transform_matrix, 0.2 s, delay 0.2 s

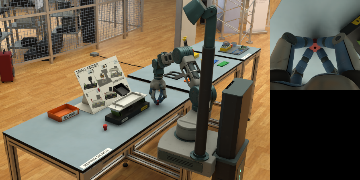R 457 -407 35, 0 0 -100, 100 -9 0, 18, tips 0 -19 155, 19 0 156, 0 18 156, -18 0 156. Base. Camera -512 1510 995, 47 -79 -38, -86 -51 0
matrix: 0.086 0.996 0.002 0.457 0.996 -0.086 -0.001 -0.407 0.000 0.002 -1.000 0.035; gripper: 0.018; thumb: 0.000 -0.019 0.155; index: 0.019 0.000 0.156; middle: 0.000 0.018 0.156; ring: -0.018 0.000 0.156
base: 0.000 0.000 0.000

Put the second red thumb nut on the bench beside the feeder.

matrix: 0.081 0.997 0.003 0.457 0.997 -0.081 -0.002 -0.407 -0.002 0.003 -1.000 0.032; gripper: 0.004; thumb: 0.000 -0.001 0.145; index: -0.011 0.000 0.136; middle: 0.000 -0.013 0.135; ring: 0.013 0.000 0.136
